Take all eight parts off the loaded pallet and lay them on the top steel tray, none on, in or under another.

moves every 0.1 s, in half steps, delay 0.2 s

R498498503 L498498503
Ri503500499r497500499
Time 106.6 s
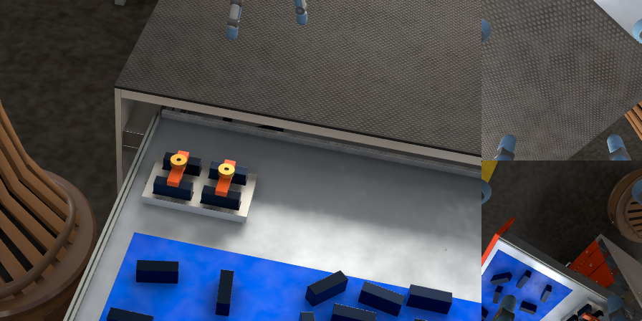C542 R389709452500600500532500595196t500390679i609500679m500609679r391500679e455642532 L520718605500600500468500405196t500610679i610500679m500390679r390500679e495620703

Ri513500494r487500494
Ri523500489r477500489
Ri526500486r474500486
Ri521500486r479500486
Ri514500489r486500489
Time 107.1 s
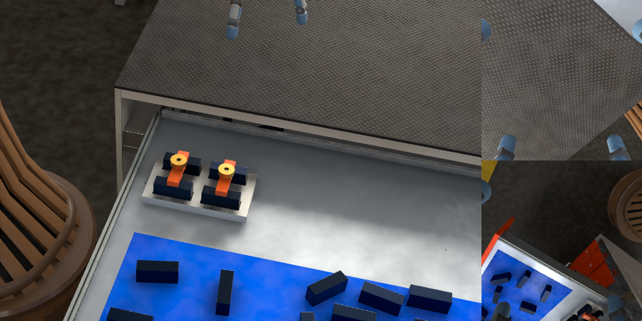C542 R389709452500600500532500595196t500390679i626500672m500609679r374500672e455642532 L520718605500600500468500405196t500610679i610500679m500390679r390500679e495620703

Ri509500492r491500492
hold
Rt500501500
R501498503t500506500m500494500
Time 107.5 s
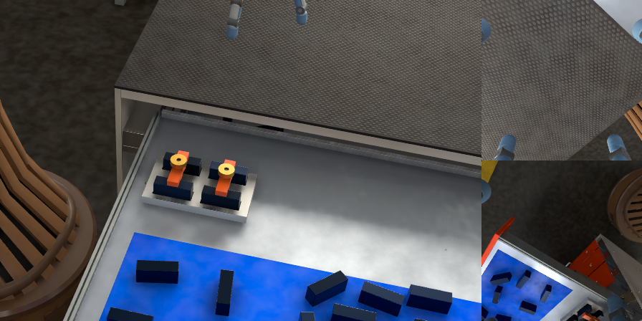C542 R389709452500600500532500595196t500390679i644500659m500609679r356500659e455642532 L520718605500600500468500405196t500610679i610500679m500390679r390500679e495620703

R503500507t500511500m500489500
R509502512t500511500m500489500
R515502518t500509500m500489500
R521504523t500506500m500489500
R527506526500498500500t500505500m500489500
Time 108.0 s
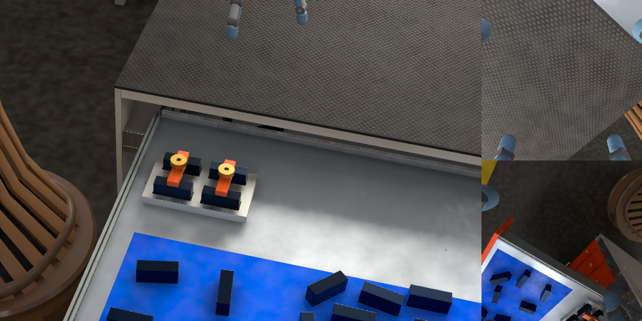C542 R390710453500600500532500595179t500401679i646500657m500599679r354500657e455642533 L519718605500600500468500405196t500610679i610500679m500390679r390500679e495620703

R531508530t500505500m500489500
R536508536500498500500t500507500m500489500
R541510540t500508500m500489500
R545512542500498500500t500508500m500489500
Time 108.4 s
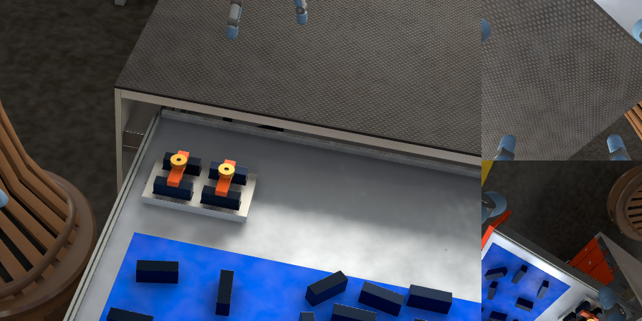C542 R395711457500600500532500595160t500408679i646500657m500588679r354500657e458643541 L520718605500600500468500405196t500610679i610500679m500390679r390500679e495620703

R549514546t500508500m500489500
R554514554501498498500t500508500m500489500
R559514557501496498500t500508500m500488500
R560516555t500508500m500488500
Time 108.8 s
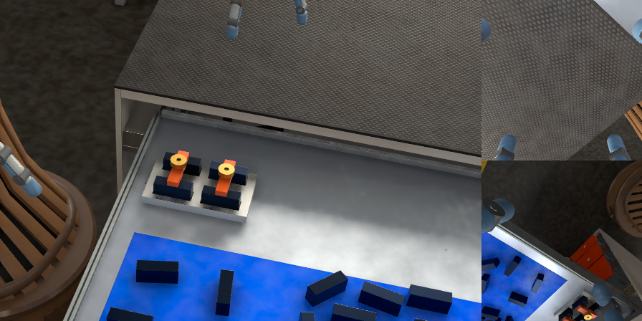C542 R406714467500600500530500595134t500419679i646500657m500573679r354500657e462646555 L520718605500600500468500405196t500610679i610500679m500390679r390500679e495620703

R563518555500498500500t500508500m500488500
R563518555500498500500t500511500m500487500e503524584
R563516555501496498500t500512500m500487500e500526580
R562518552t500512500m500487500e496518575
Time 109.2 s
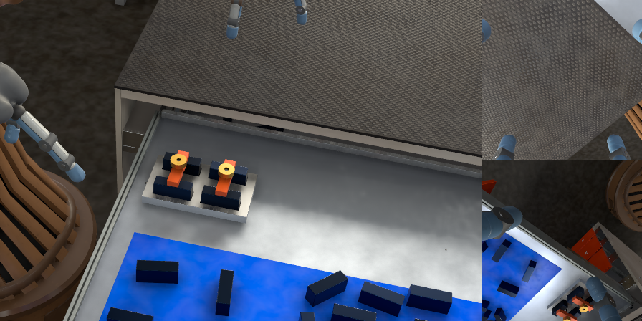C542 R420718479500600499529501596110t500429679i646500657m500559679r354500657e464649574 L520718606500600500468500405196t500610679i610500679m500390679r390500679e495620703

R560518551t500513500m500487500e493512573
R561516554500498500500t500513499m500494499e489516571
R561514554500496500500t500513499m500495499e488514570
R561516554501496498500t500513500e486516564
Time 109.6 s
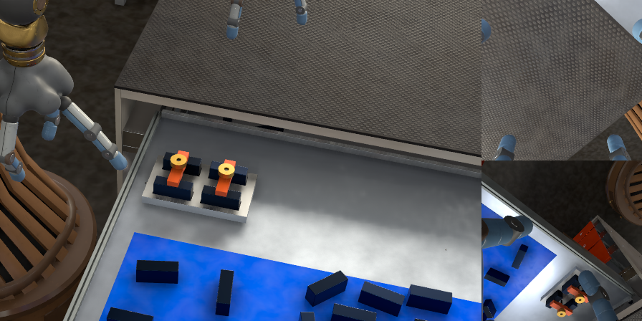C542 R434722491500600500527500596079t500444679i646500657m500543679r354500657e463653591 L520718606500600500468500405196t500610679i610500679m500390679r390500679e495620703

R559518553t500503499i499500501m500492498r501500501
R560518551501498498500t500513494i496500504m500475490r504500504
R561518549501496498500t500503500i500500501m500500501r500500501
R560518551t500510497i498500502m500491496r502500502
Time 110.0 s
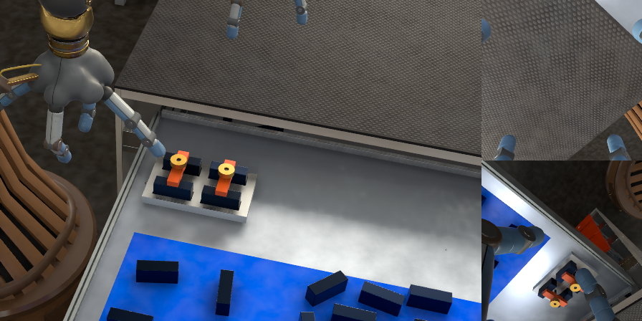C542 R448726503500600500525501597059t500459679i646500657m500538678r354500657e460656607 L520718606500600500468500405196t500610679i610500679m500390679r390500679e495620703

R561518554500498500500t500518493i495500504m500482490r505500504
R561516554500498500500t500497502i502500498m500509503r498500498
R559514553501496498500i505500496r495500496
R557516552i505500496r495500496
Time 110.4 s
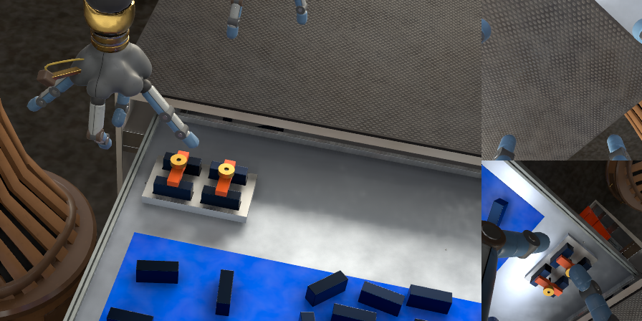C542 R462730515499600500523501597031t500472674i641500662m500522672r359500662e455658619 L520718606500600500468500405196t500610679i610500679m500390679r390500679e495620703

R557518552501498498500i504500496r496500496
R557522552501498498500
R552528546
R543536538501496498500
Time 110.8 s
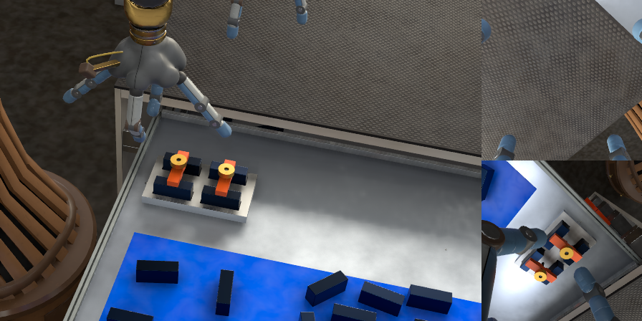C542 R475734527499600500521500598055t500462679i644500659m500537679r356500659e451660629 L520718606500600500468500405196t500610679i610500679m500390679r390500679e495620703

R532544529e493534512
R522546521
R513544513
R506540506499498497500 L497498498
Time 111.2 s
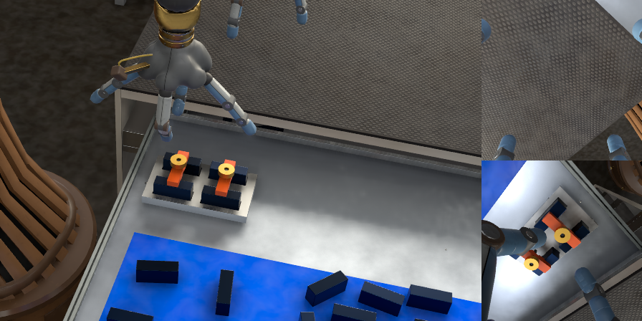C542 R486742536499600500520500598056t500462679i646500657m500537679r354500657e448665633 L520718606500600500468500405196t500610679i610500679m500390679r390500679e495620703

R502534504
R499530502
R497522501500500500500
R496514500
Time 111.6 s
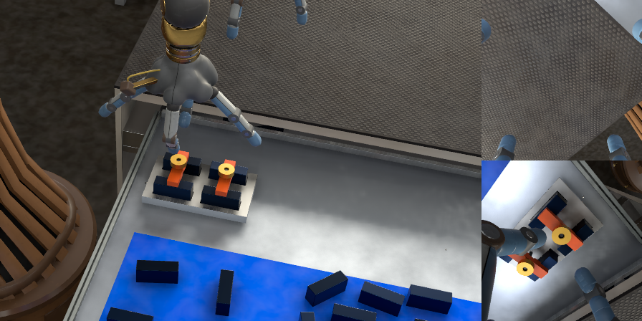C542 R488750538500600500519500598056t500462679i646500657m500537679r354500657e447670634 L520718606500600500468500405196t500610679i610500679m500390679r390500679e495620703

R496508500
hold
hold
R498498499
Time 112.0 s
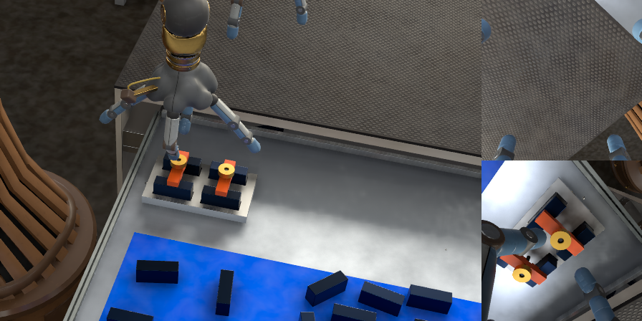C542 R488755539500600500519500598056t500462679i646500657m500537679r354500657e447672634 L520718606500600500468500405196t500610679i610500679m500390679r390500679e495620703

hold
hold
R497498498
R495498497
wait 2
Rm500499500
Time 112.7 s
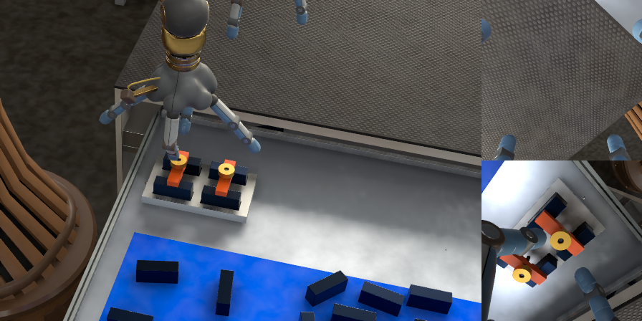C542 R488755539500600500519500598056t500462679i646500657m500537679r354500657e447672634 L520718606500600500468500405196t500610679i610500679m500390679r390500679e495620703

R498504499t500505500m500495500
R498510499
R497518498t500505500m500495500
R497524498t500503499m500495498
R497528498t500513494i495500504m500481491r505500504
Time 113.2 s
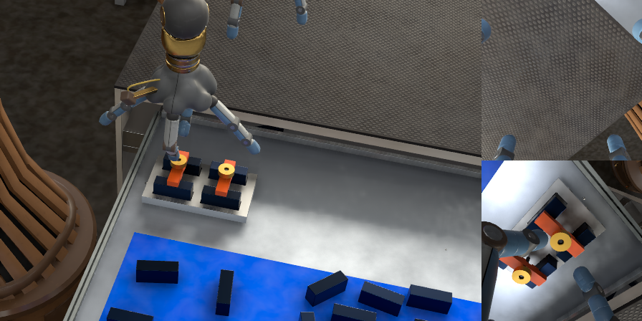C542 R488756539500600500519500598049t500466679i646500657m500534679r354500657e447673634 L520718606500600500468500405196t500610679i610500679m500390679r390500679e495620703

R496530500t500502499i500500501m500496499r500500501
R498528499t500508496i496500504m500487494r504500504
R498526499t500494504i503500498m500509505r497500498
R498520499
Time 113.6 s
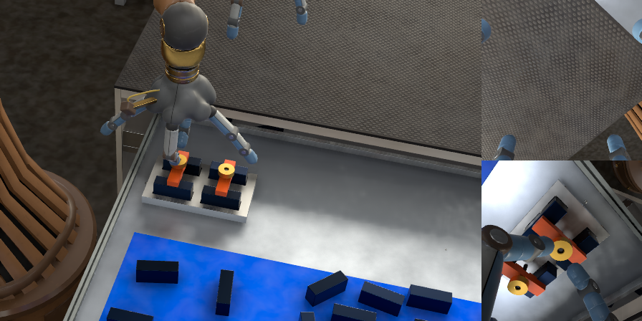C542 R488763539500600500519500598027t500475675i643500659m500521674r357500659e447676634 L520718606500600500468500405196t500610679i610500679m500390679r390500679e495620703

R498514499i502500498m500511505r498500498
hold
R497500498
hold
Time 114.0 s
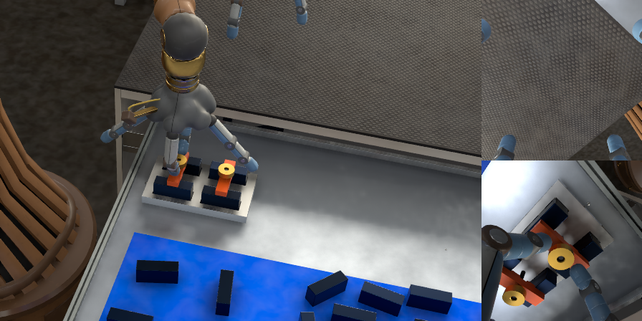C542 R488767539500600500519500598040t500470679i646500658m500529678r354500658e447678633 L520718606500600500468500405196t500610679i610500679m500390679r390500679e495620703

hold
Rt500504500m500497500
Rt500506500m500495500
Rt500506500m500495500
Rt500506500m500495500
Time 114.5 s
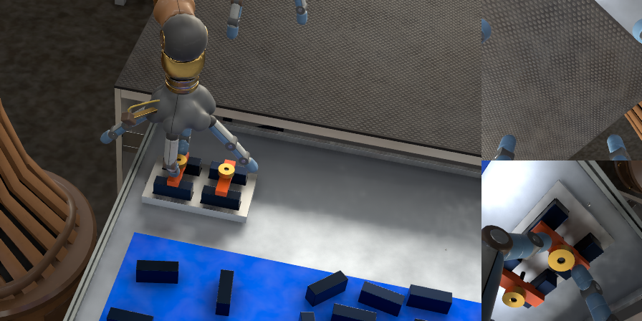C542 R488767538500600500519500598039t500471679i646500658m500530679r354500658e447678633 L520718606500600500468500405196t500610679i610500679m500390679r390500679e495620703

Rt500506500m500495500
Rt500501499m500495500
Rt500503498m500498499
Rt500506497i498500502m500494496r502500502
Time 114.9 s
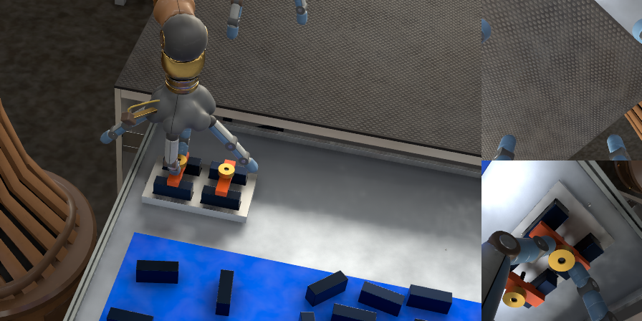C542 R488767538500600500519500598029t500477680i646500658m500525680r354500658e447678633 L520718606500600500468500405196t500610679i610500679m500390679r390500679e495620703

Rt500510496i493500506m500490494r507500506
Rt500511495m500488494
Ri492500506r508500506
Ri492500506r508500506
Ri492500506r508500506
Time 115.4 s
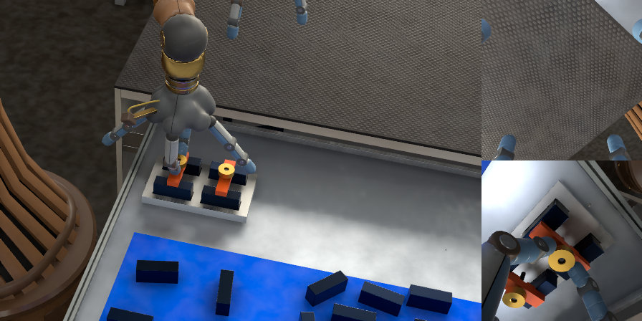C542 R488768538500600500519500598027t500477679i641500662m500524679r359500662e447678633 L520718606500600500468500405196t500610679i610500679m500390679r390500679e495620703

Ri492500505r508500505
Ri492500505r508500505
Ri492500505r508500505
R498498499i492500505r508500505
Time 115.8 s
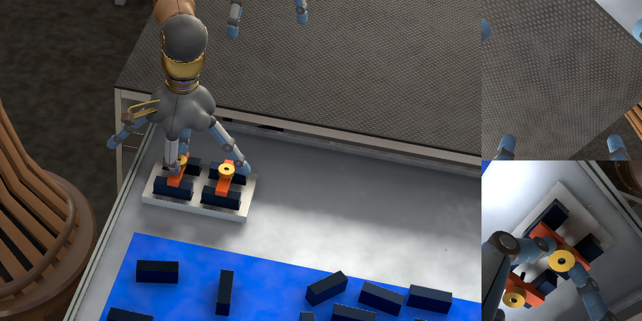C542 R488768538500600499519501598027t500477679i631500669m500524679r369500669e447678633 L520718606500600500468500405196t500610679i610500679m500390679r390500679e495620703

Ri493500504r507500504
hold
hold
R497498498500492500500
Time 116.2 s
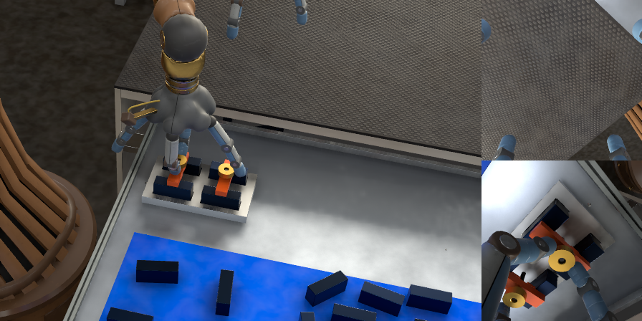C542 R488768538500600500519500598027t500477679i622500675m500524679r378500674e447678633 L520718606500600500468500405196t500610679i610500679m500390679r390500679e495620703

R497498498500480500500i498500501r503500501
R497498501500472500500
R498498499500470500500
R498498499500468500500m501488494r504500502
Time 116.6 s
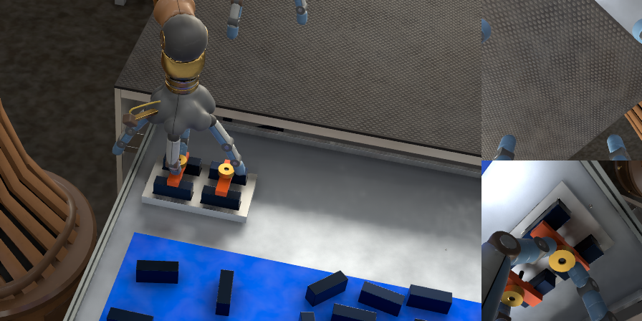C542 R488767538500600499512501599027t500478679i620500676m500524679r379500675e447679633 L520718606500600500468500405196t500610679i610500679m500390679r390500679e495620703

R498498499501468498500
R497498498501470498500
R497498498500470500500
R498498499500470500500
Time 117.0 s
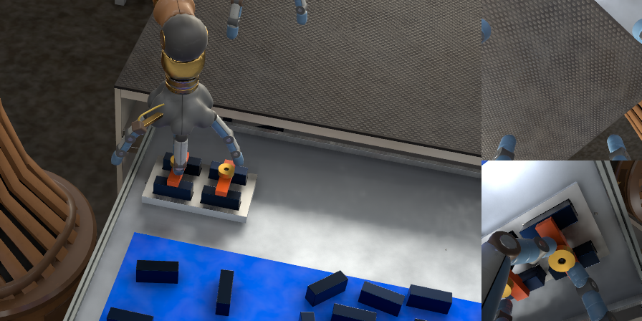C542 R488767538500600500488500599027t500478679i619500676m499524679r383500677e446680633 L520718606500600500468500405196t500610679i610500679m500390679r390500679e495620703

R497498501500470500500
R496498500500470500500
R497498498500470500500
R498498499500470500500i499500500m503488494
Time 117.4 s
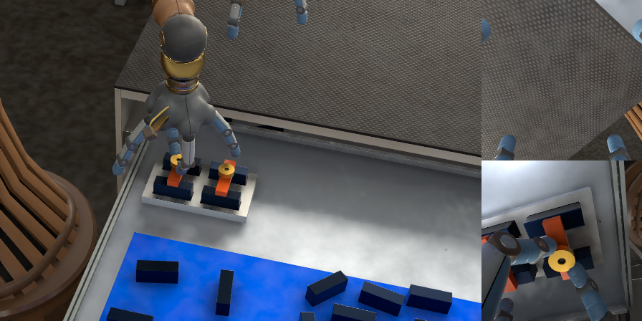C542 R488767538500600500465500594027t500478679i619500676m499524679r384500677e446681633 L520718606500600500468500405196t500610679i610500679m500390679r390500679e495620703

R497498501500470500500
R497498501500470500500
R497498498502470501500i498500501
R497498498502470501500
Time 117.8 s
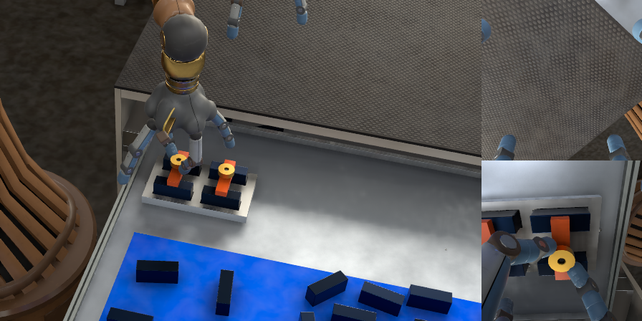C542 R488767538500600499445501583027t500478679i617500677m500524679r384500677e446683633 L520718606500600500468500405196t500610679i610500679m500390679r390500679e495620703

R497498498501470498500
R496498500501478498500
R496498500500490500500
hold
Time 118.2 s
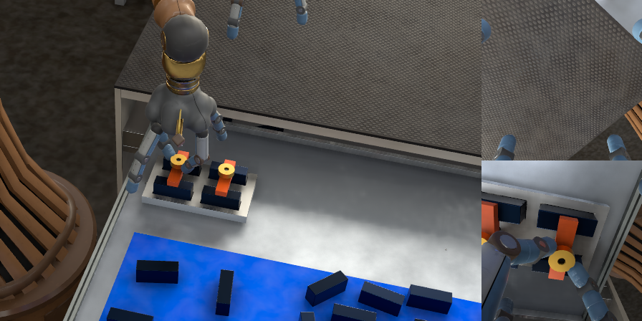C542 R489767538500600500427500568027t500478679i616500677m500524679r384500677e446684633 L520718606500600500468500405196t500610679i610500679m500390679r390500679e495620703

hold
R497498498500482500500
R497498498500450500500
R497498498500428500500
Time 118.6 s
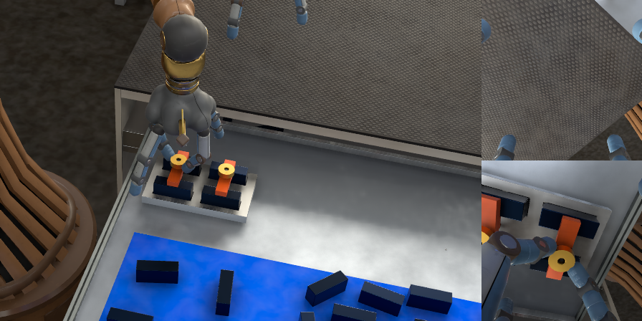C542 R489767538500600500424500565027t500478679i616500677m500524679r384500677e446684633 L520718606500600500468500405196t500610679i610500679m500390679r390500679e495620703

R497498498500422500500
R498498499500422500500
R498500499500420500500
R498498499500420500500
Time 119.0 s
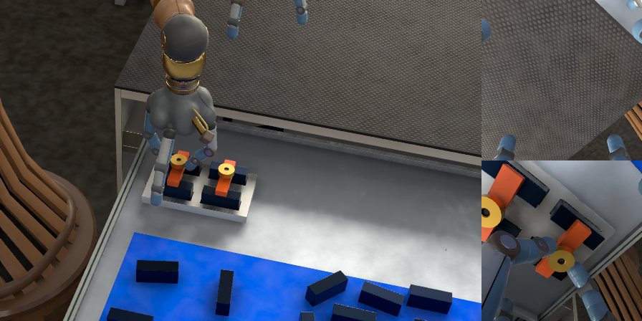C542 R489767538500600500403500523027t500478679i616500677m500524679r384500677e445688633 L520718606500600500468500405196t500610679i610500679m500390679r390500679e495620703

R498498499502422501500
R498500499502422501500
R498498499501422498500
R496498500501422498500
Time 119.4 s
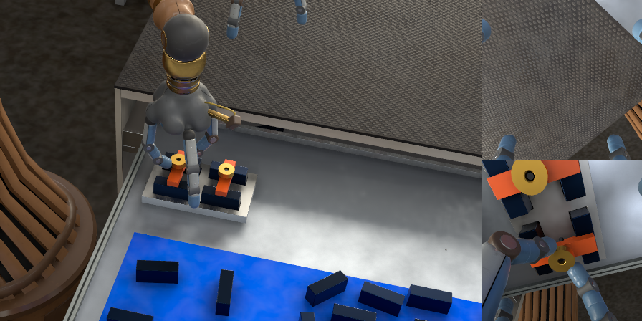C542 R489767538499600500407499463027t500478679i616500677m500524679r384500677e444692633 L520718606500600500468500405196t500610679i610500679m500390679r390500679e495620703

R497498498500422500500
R498498499500422500500
R498500499500420500500
R496498500500420500500
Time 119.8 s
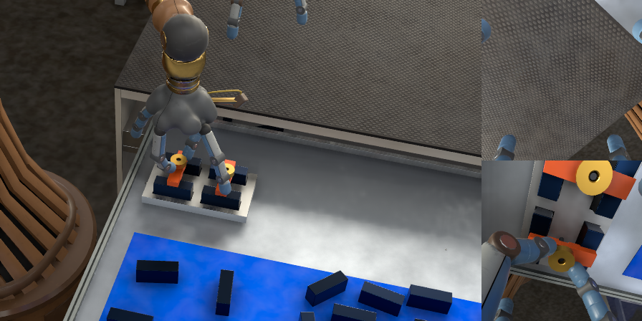C542 R489767539500600500444500417027t500478679i616500677m500524679r384500677e442697632 L520718606500600500468500405196t500610679i610500679m500390679r390500679e495620703

R496498500500440500500
R497500498500472500500
hold
hold
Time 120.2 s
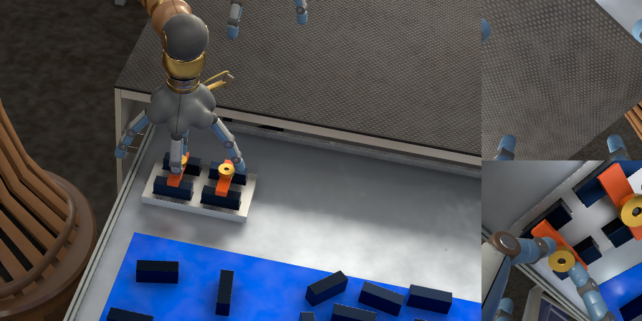C542 R489767539500600499496499400026t500478679i617500677m500524678r384500677e440703631 L520718606500600500468500405196t500610679i610500679m500390679r390500679e495620703

R498498499500500500500
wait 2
R497496498
Rt499509496m503488494
R498498499
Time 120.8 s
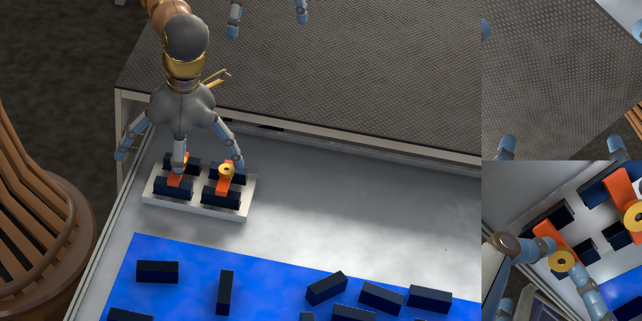C542 R489767539500600499499499400026t500478679i616500677m500524678r384500677e440703631 L520718606500600500468500405196t500610679i610500679m500390679r390500679e495620703

hold
hold
hold
hold
hold
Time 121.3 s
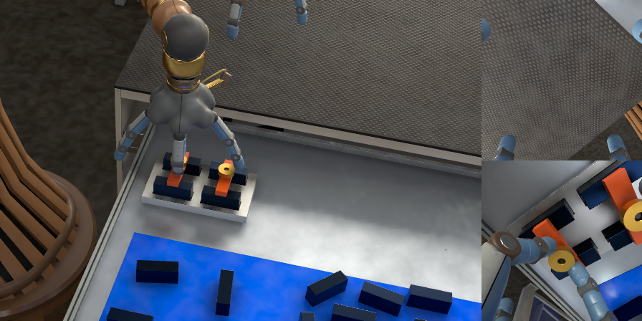C542 R489767539500600499499499400027t500478679i616500677m501524678r384500677e440703631 L520718606500600500468500405196t500610679i610500679m500390679r390500679e495620703

R497498498
hold
hold
Rm499488494
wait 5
R497500498
hold
hold
Rt500506497m500492496
Rt500501499m500498499
Rt500499500m500501500
Rt500499500m500501500
Rt500498500m500502500
Rt500498500m500503500
Rt500497500m500504500
Rm500502500
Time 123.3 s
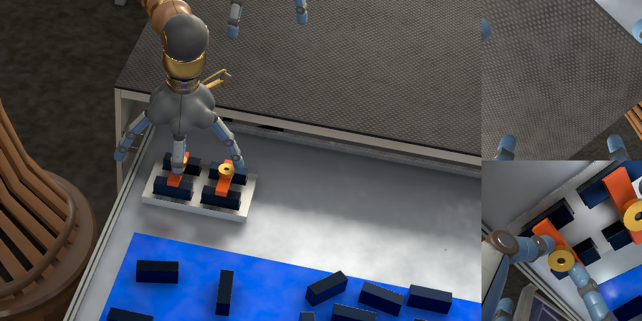C542 R489767539500600499499499400031t500475680i616500677m500526679r384500677e440703631 L520718606500600500468500405196t500610679i610500679m500390679r390500679e495620703

Rt500497499i515500492r485500492
Rt500499499i517500491r478500487
Ri517500490r478500486
Ri514500490r485500489
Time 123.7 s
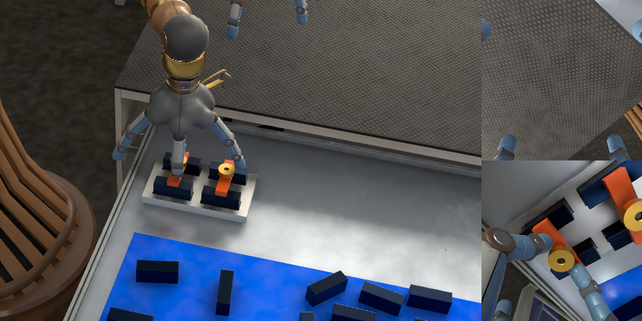C542 R489767539500600499499499400037t500472679i623500674m500528679r377500674e440703631 L520718606500600500468500405196t500610679i610500679m500390679r390500679e495620703

Ri510500492r490500492
Ri510500491
Ri507500494r496500497
R498498499500508500500
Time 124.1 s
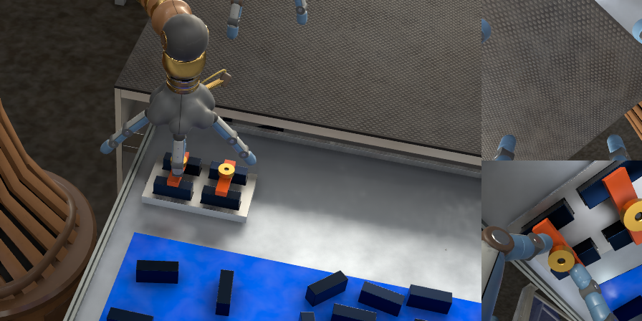C542 R489767539500600499499499400037t500472679i640500663m500528679r357500660e440703631 L520718606500600500468500405196t500610679i610500679m500390679r390500679e495620703

R497498501500530500500
R496498500500552500500
R497498498500560500500r499500499
R498498499501560498500
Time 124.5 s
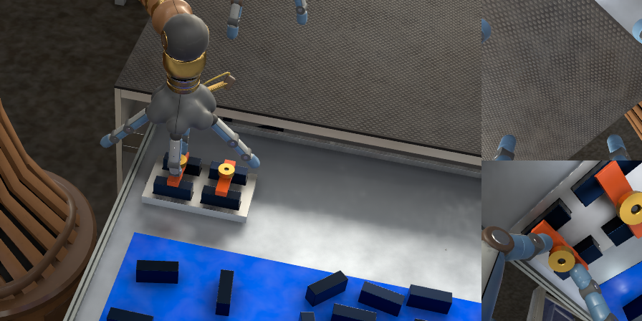C542 R489767539499600499484499401037t500472679i646500657m500528679r355500659e440702632 L520718606500600500468500405196t500610679i610500679m500390679r390500679e495620703

R496500500500560500500r498500498
R497498498498560499500
R498498499498560499500
R497498501500560500500
